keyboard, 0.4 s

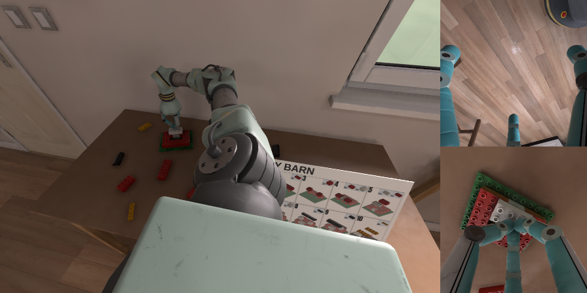R -216 569 663, 0 100 0, 99 0 12, 0, tips 0 -7 146, 8 4 146, -7 4 147. L -155 316 -667, 0 100 0, 21 0 98, 142, tips 0 82 147, 71 -41 147, -71 -41 147. Base. Head -78 47. Camera 1402, 0 73 68, 100 0 0

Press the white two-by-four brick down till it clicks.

R> f22 s1 x1 L> f1 s1
